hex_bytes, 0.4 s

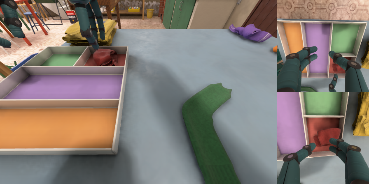R -125 118 316, -1 99 13, -5 -13 99, 36, tips 0 -28 146, 12 25 147, -12 24 147. L -273 75 223, 0 100 1, 3 -1 100, 30, tips 0 24 146, 12 -23 147, -12 -22 147. Base. Head 0 49. Camera 213, 0 75 66, 100 0 0

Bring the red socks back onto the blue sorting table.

85B7E182A80079DADAC6080084B7F88007C17F78007D27F1800800800800800800C29800800800800800800800800800800800800800800
